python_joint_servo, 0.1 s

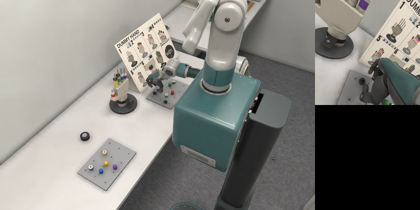R joints -5 46 -1 92 34 -50 18, 484 -421 803, -1 1 -100, 98 -21 -1, 19, tips 17 23 106, 17 71 108, 6 43 74, -10 40 66, -21 39 59. Torso joints 777. Base. Camera -84 523 1809, 35 -60 -71, -86 -50 0
arm.servo_j([-0.082, 0.795, -0.018, 1.600, 0.602, -0.881, 0.322])
arm.gripper.move(0.019)
arm.move_thumb(0.017, 0.023, 0.106)
arm.move_index(0.017, 0.071, 0.108)
arm.move_middle(0.006, 0.043, 0.074)
arm.move_ring(-0.010, 0.040, 0.066)
arm.move_little(-0.021, 0.039, 0.059)
torso.move(0.777)
base.move(0.000, 0.000, 0.000)

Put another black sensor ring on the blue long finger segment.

arm.servo_j([-0.079, 0.775, -0.032, 1.563, 0.588, -0.844, 0.309])
arm.gripper.move(0.020)
arm.move_index(0.017, 0.072, 0.107)
arm.move_middle(0.006, 0.044, 0.074)
arm.move_ring(-0.010, 0.040, 0.065)
